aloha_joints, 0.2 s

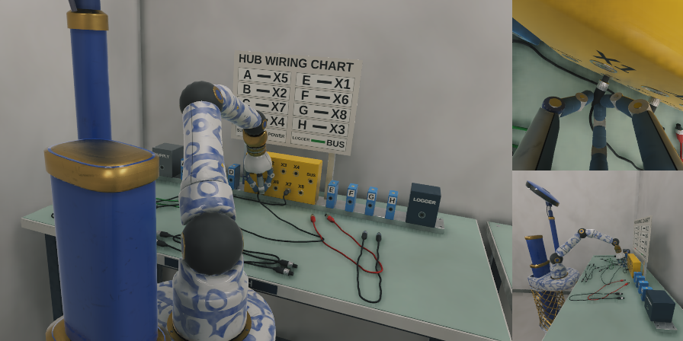R joints -51 47 -41 76 33 48 88, 636 265 57, 33 6 -94, 15 -99 -1, 7, tips 0 -15 147, 7 9 144, -5 7 143. Torso joints 472. Base. Camera -481 -431 545, 80 51 -31, 55 -83 6
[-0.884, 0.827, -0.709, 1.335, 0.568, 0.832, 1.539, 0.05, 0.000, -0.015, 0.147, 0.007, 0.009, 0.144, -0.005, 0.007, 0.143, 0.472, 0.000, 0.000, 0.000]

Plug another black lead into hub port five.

[-0.881, 0.829, -0.710, 1.328, 0.568, 0.834, 1.541, 0.00, 0.000, 0.005, 0.137, -0.008, -0.004, 0.133, 0.008, -0.005, 0.133, 0.472, 0.000, 0.000, 0.000]
